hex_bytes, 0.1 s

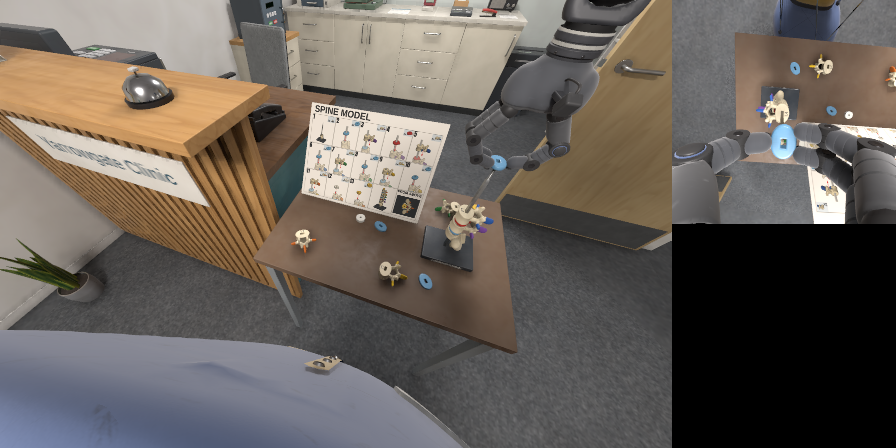R 315 271 370, -1 100 -1, -94 -1 33, 24, tips 0 -26 158, 15 20 160, -15 22 160. Base. Camera 575, 0 78 63, 100 1 0

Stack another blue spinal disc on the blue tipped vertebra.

7FE7F58067F680480BEF8800800800800800800800800800800800800
